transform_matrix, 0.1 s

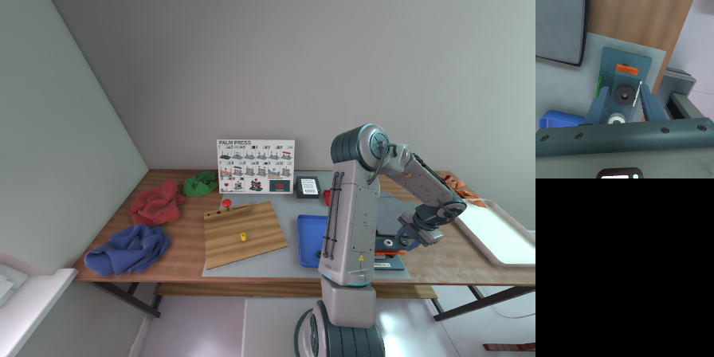R 344 -358 934, 0 0 -100, -95 -30 0, 40. Base. Head 0 42. Camera 7 150 1554, 74 0 -67, 0 -100 0
matrix: 0.298 -0.955 -0.003 0.344 -0.955 -0.298 0.003 -0.358 -0.004 0.002 -1.000 0.934; gripper: 0.040
base: 0.000 0.000 0.000
head: 0.002 0.734

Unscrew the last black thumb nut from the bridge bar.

matrix: 0.298 -0.955 -0.003 0.344 -0.955 -0.298 0.003 -0.358 -0.004 0.002 -1.000 0.935; gripper: 0.000
